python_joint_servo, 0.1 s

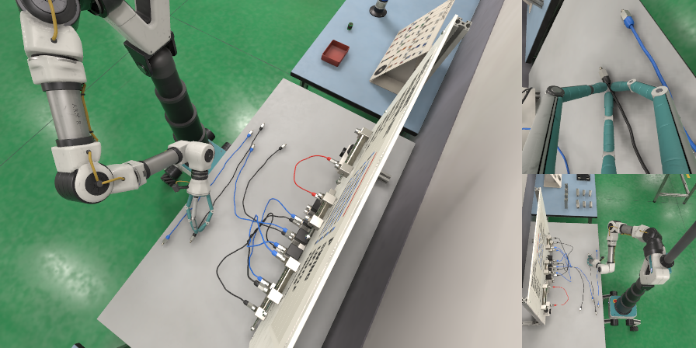R joints 45 42 -116 104 10 -100 -22, 406 -354 13, 38 -68 -63, -30 56 -78, 7, tips 0 -10 200, 9 5 199, -8 4 199. Torso joints 528. Base. Camera 709 -396 1038, -22 33 -92, 81 59 2
arm.servo_j([0.780, 0.740, -2.031, 1.814, 0.170, -1.754, -0.382])
arm.gripper.move(0.007)
arm.move_thumb(0.000, -0.010, 0.200)
arm.move_index(0.009, 0.005, 0.199)
arm.move_middle(-0.008, 0.004, 0.199)
torso.move(0.528)
base.move(0.000, 0.000, 0.000)

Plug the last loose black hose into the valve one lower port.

arm.servo_j([0.778, 0.738, -2.031, 1.807, 0.169, -1.749, -0.381])
arm.gripper.move(0.000)
arm.move_thumb(0.000, -0.003, 0.197)
arm.move_index(0.001, 0.000, 0.195)
arm.move_middle(0.001, -0.001, 0.195)
